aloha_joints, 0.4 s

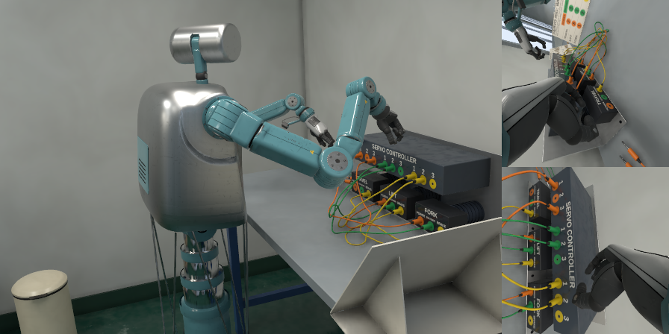R joints 60 30 -27 102 31 -94 -14, 600 -262 278, 27 -40 -88, 83 56 0, 12, tips 17 28 106, 17 66 108, 6 43 74. L joints 59 36 -43 91 74 -66 -64, 592 157 186, 50 0 -87, -1 100 0, 12, tips 18 -28 106, 17 -66 108, 7 -44 74. Torso joints 319. Base. Camera -370 -1514 653, 34 90 -26, 93 -37 -7
[1.034, 0.622, -0.744, 1.581, 1.288, -1.160, -1.113, 0.13, 0.018, -0.028, 0.106, 0.017, -0.066, 0.108, 0.007, -0.044, 0.074, 1.048, 0.519, -0.468, 1.786, 0.545, -1.646, -0.245, 0.12, 0.017, 0.028, 0.106, 0.017, 0.066, 0.108, 0.006, 0.043, 0.074, 0.319, 0.000, 0.000, 0.000]

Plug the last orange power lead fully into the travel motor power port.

[1.033, 0.624, -0.743, 1.584, 1.289, -1.160, -1.113, 0.13, 0.017, -0.028, 0.106, 0.018, -0.067, 0.108, 0.007, -0.044, 0.074, 1.048, 0.519, -0.468, 1.789, 0.545, -1.648, -0.244, 0.12, 0.017, 0.027, 0.106, 0.017, 0.066, 0.108, 0.006, 0.043, 0.074, 0.319, 0.022, 0.111, 0.068]
